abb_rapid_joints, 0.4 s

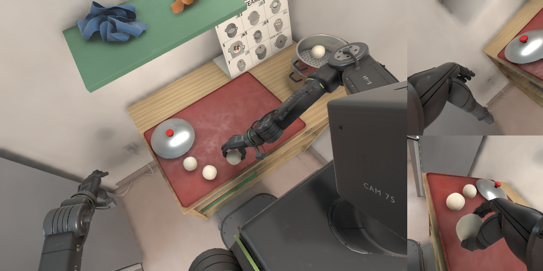R joints 74 43 -112 131 26 -46 77, 343 -20 75, -15 18 -97, 77 64 0, 51, tips 13 7 105, 20 70 105, 5 70 105, -8 35 48, -18 34 44. L joints 123 99 -127 120 -110 48 -161, 449 406 208, 9 -1 -100, -99 14 -9, 81, tips 13 10 103, 18 -89 104, 3 -90 105, -11 -90 102, -24 -88 86. Torso joints 737. Base. Camera 133 146 793, 44 -15 -89, -53 -84 -13
T_ROB_R: MoveAbsJ [73.8,43.3,-112.3,131.0,25.7,-45.8,76.7], vmax, fine, tool0;
T_ROB_R: g_MoveTo 50.6;
T_ROB_R: Set_thumb [12.7,6.8,104.7];
T_ROB_R: Set_index [20.2,70.3,105.2];
T_ROB_R: Set_middle [5.2,69.7,105.4];
T_ROB_R: Set_ring [-8.1,34.8,47.7];
T_ROB_R: Set_little [-17.9,33.8,43.5];
T_ROB_L: MoveAbsJ [123.0,99.4,-127.4,119.8,-109.6,47.9,-160.6], vmax, fine, tool0;
T_ROB_L: g_MoveTo 80.6;
T_ROB_L: Set_thumb [12.7,10.3,103.3];
T_ROB_L: Set_index [17.7,-89.0,104.3];
T_ROB_L: Set_middle [3.3,-89.5,105.2];
T_ROB_L: Set_ring [-10.5,-90.1,102.1];
T_ROB_L: Set_little [-23.7,-87.9,85.7];
Set_torso [736.8];
Set_base [0.0,0.0,0.0];

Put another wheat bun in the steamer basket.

T_ROB_R: MoveAbsJ [76.9,53.2,-112.4,133.9,28.9,-43.7,74.6], vmax, fine, tool0;
T_ROB_R: g_MoveTo 35.6;
T_ROB_R: Set_thumb [13.8,20.6,103.6];
T_ROB_R: Set_index [19.8,64.3,105.5];
T_ROB_R: Set_middle [5.2,62.1,104.3];
T_ROB_R: Set_ring [-8.1,35.0,47.3];
T_ROB_R: Set_little [-17.7,33.9,43.5];
T_ROB_L: MoveAbsJ [123.0,99.4,-127.4,119.9,-109.7,47.9,-160.5], vmax, fine, tool0;
Set_base [0.0,-0.1,0.0];
